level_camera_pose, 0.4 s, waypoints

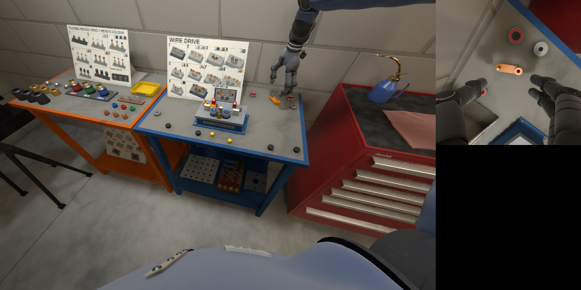R 307 434 742, -4 100 9, 34 10 -93, 86, tips 0 -55 176, 15 53 178, -15 54 178. Base. Camera 536, 0 77 63, 100 0 0
R577608436496600509534510407086t500500500i500500500m500500500 B500500500

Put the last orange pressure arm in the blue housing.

R579621438497599510528510404085t500501500
